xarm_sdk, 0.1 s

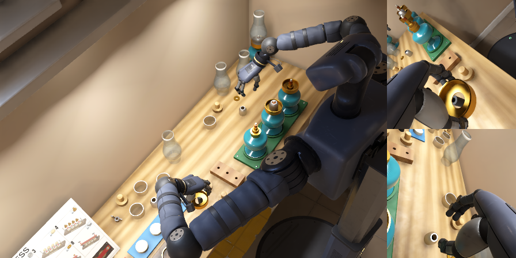R 547 -157 181, -1 0 -100, 36 93 0, 41, tips 15 19 124, 23 75 125, 7 75 125, -10 40 66, -21 39 60. L 351 335 135, 0 1 -100, 5 100 1, 66, tips 16 -6 125, 24 -88 126, 6 -87 125, -9 -41 58, -21 -40 53. Base. Camera -246 708 1479, 50 -34 -79, -68 -73 -11
right.set_servo_cartesian([546.8, -157.5, 181.1, -179.8, -0.2, 159.0])
right.set_gripper_position(361)
right.move_thumb(15.3, 19.0, 124.4)
right.move_index(23.4, 74.5, 125.4)
right.move_middle(6.5, 75.0, 125.3)
right.move_ring(-9.8, 40.3, 65.6)
right.move_little(-21.5, 39.3, 59.6)
left.set_servo_cartesian([350.5, 334.8, 134.9, 179.6, 0.1, 177.3])
left.set_gripper_position(584)
left.move_thumb(15.6, -6.3, 124.7)
left.move_index(23.6, -87.5, 125.7)
left.move_middle(5.9, -86.9, 125.3)
left.move_ring(-9.5, -40.5, 57.7)
left.move_little(-21.3, -39.9, 52.8)
base.move(0.0, 0.0, 0.0)

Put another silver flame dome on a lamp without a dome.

right.set_servo_cartesian([570.7, -156.0, 139.6, -179.7, 0.0, 162.3])
right.set_gripper_position(359)
right.move_thumb(15.4, 19.2, 124.5)
right.move_index(23.3, 74.5, 125.4)
right.move_middle(6.5, 74.2, 125.3)
right.move_ring(-9.9, 40.1, 65.5)
right.move_little(-21.3, 39.2, 59.7)
left.set_servo_cartesian([355.2, 297.7, 170.4, 180.1, -0.2, 181.0])
left.set_gripper_position(453)
left.move_thumb(15.5, -17.3, 124.6)
left.move_index(23.3, -83.4, 125.9)
left.move_middle(5.9, -79.8, 124.5)
left.move_ring(-10.0, -41.4, 56.5)
left.move_little(-21.2, -40.7, 51.9)
